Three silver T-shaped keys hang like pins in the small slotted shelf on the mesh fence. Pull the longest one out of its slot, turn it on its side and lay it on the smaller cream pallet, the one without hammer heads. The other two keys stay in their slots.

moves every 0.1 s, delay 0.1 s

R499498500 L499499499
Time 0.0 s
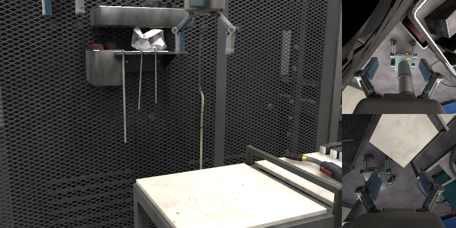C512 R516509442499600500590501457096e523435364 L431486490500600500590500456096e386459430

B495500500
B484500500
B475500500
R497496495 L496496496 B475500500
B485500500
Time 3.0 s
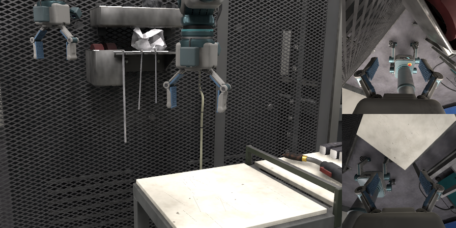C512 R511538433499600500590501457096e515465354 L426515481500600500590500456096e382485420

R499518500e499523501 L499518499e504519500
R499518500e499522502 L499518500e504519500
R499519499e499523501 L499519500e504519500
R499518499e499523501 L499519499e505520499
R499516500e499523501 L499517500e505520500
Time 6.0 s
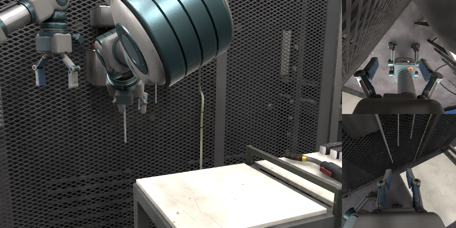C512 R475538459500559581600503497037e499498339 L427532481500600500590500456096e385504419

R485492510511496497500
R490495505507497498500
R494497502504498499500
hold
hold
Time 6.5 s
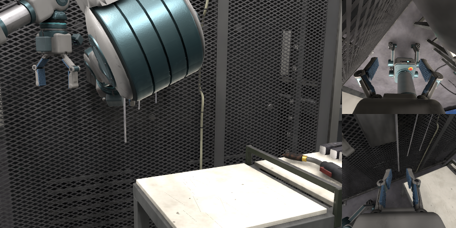C512 R469536463497547588600500503037e493501338 L427532481500600500590500456096e385504419

hold
hold
hold
R499497500
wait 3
R499498504504500500500
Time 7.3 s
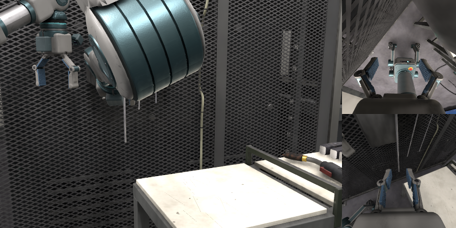C512 R469536463497547588600500503037e493501338 L427532481500600500590500456096e385504419

R498497510508500501500
R498497515512500501500
R498497518515500500500
R498496519516500500500
R498496519516500500500
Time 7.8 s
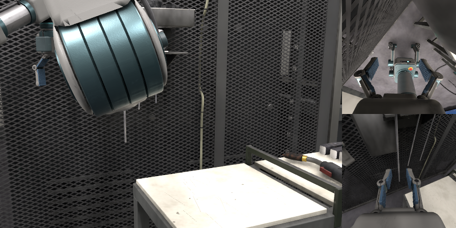C512 R469535470497529596600500503037e485506339 L427532481500600500590500456096e385504419

R497497519516501500500
R497497519516501501500
R498497516512500501500
R498497513508500500490
R499497509505500500500
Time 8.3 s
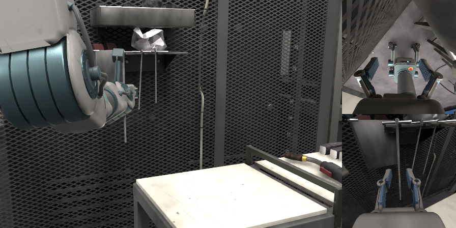C512 R468534480497503600600500503037e466512347 L426532481500600500590500456096e385504419

R499498505
R499498502
hold
hold
R499499500500500500473
hold
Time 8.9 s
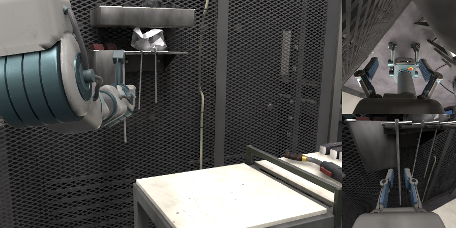C512 R468533482497500600600501503027e464513350 L427532481500600500590500456096e385504419

R499498500
hold
hold
hold
hold
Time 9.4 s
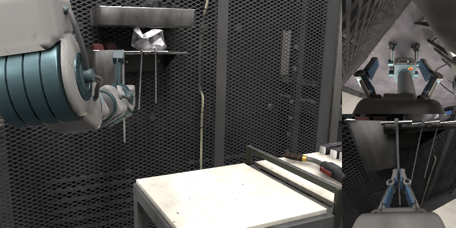C512 R468533482497500600600501503004e464513351 L427532481500600500590500456096e385504419

hold
R500497498
R500495496
R502494491
R504495486
R507496480
R509498477499500499500
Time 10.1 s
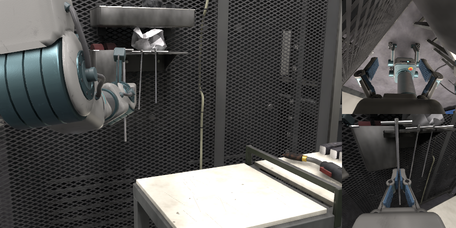C512 R470532478497500600600501503004e466512344 L427532481500600500590500456096e385504419

R510501480494500499500
R509505486490499499500
R510508487486498498500
R512510487483498497500
R513512486482498497500
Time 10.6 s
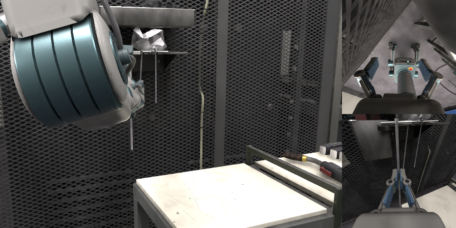C512 R475534469496514599600499504004e478508337 L427532481500600500590500456096e385504419

R514514487482498497500
R516515488482498497500e554469513
R517516489482498498500
R517517489482497498500
R517518489481497497500
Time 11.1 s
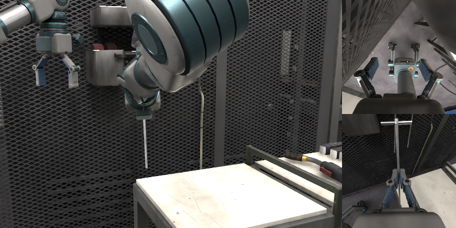C512 R483543463494546589600496508004e505493340 L427532481500600500590500456096e385504419

R517518490481498497500
R517519491482498498500
R517519492482498498500
R517519493481498497500
R516520494481498497500
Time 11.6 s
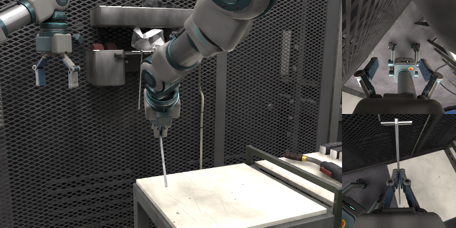C512 R493555457494573568599496514004e520480352 L427532481500600500590500456096e385504419

R515520494482498498500
R515519494482498498500
R514520495482498497500
R513520496482498497500
R511519496482498497500
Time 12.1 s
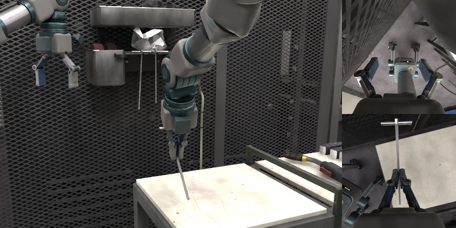C512 R503568454496593536598497520004e522476369 L427532481500600500590500456096e385504419

R510519497482498497500
R509519497482499497500
R507517498484499498500
R505516498486499498500
R504514499492499498500
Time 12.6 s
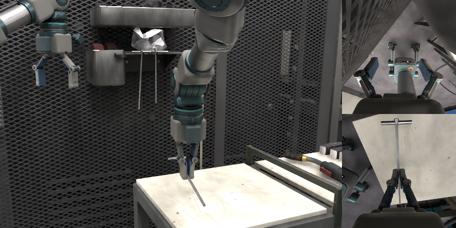C512 R508579453499600507597500523004e515479383 L427532481500600500590500456096e385504419

R503512500
R501507499
hold
hold
hold
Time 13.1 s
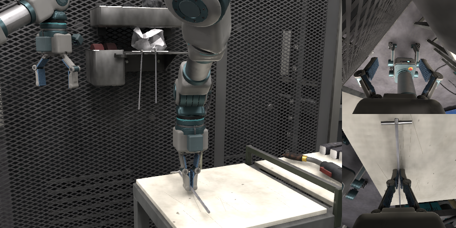C512 R510585453500600500597500524004e510482389 L427532481500600500590500456096e385504419

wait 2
R500500500
R499502500
R499503500
R499504500
R499504499
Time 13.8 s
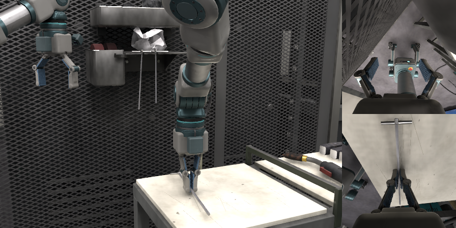C512 R510586453500600500597500524004e509482389 L427532481500600500590500456096e385504419

R499503499
R499503499
R499498499
hold
R499498500
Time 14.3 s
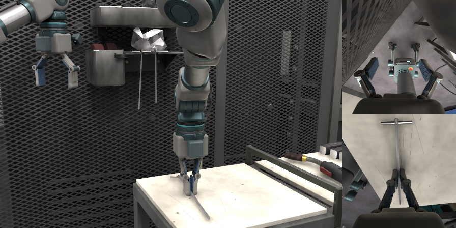C512 R510588453500600500597500524004e507483390 L426532481500600500590500456096e385504419

hold
hold
hold
R499498500500500500518
hold
hold
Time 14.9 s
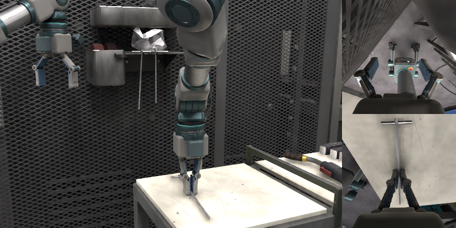C512 R510588453500600500597500524009e507483390 L427532481500600500590500456096e385504419

hold
R499499499500500500514
R499494499
R498487499
R499475499
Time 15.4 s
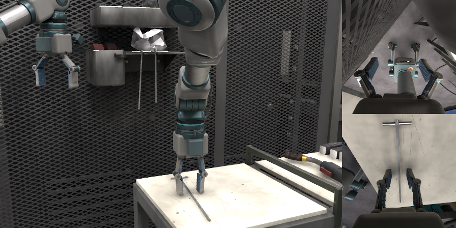C512 R510586453500600500597500524038e508483389 L427532481500600500590500456096e385504419

R500465499
R500459500
R499457500
R500461500
R500470500
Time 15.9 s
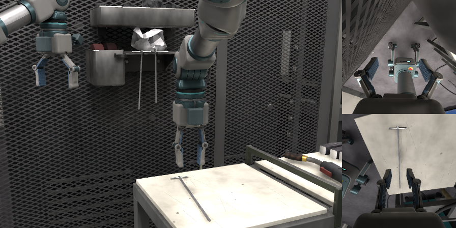C512 R510567453501600500597499524038e518475383 L427532481500600500590500456096e385504419

R499482500
hold
hold
R499498500
hold
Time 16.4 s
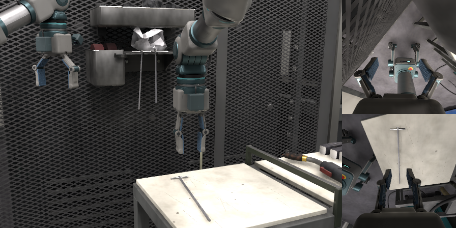C512 R510562453500600500597500524038e521472382 L427532481500600500590500456096e385504419

hold
hold
hold
hold
hold
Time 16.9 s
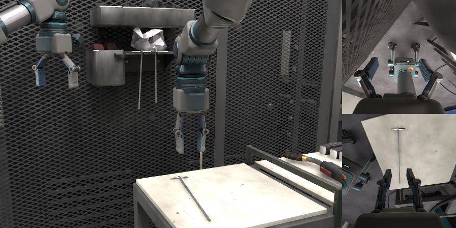C512 R510562453500600500597500524038e521472382 L427532481500600500590500456096e385504419

done
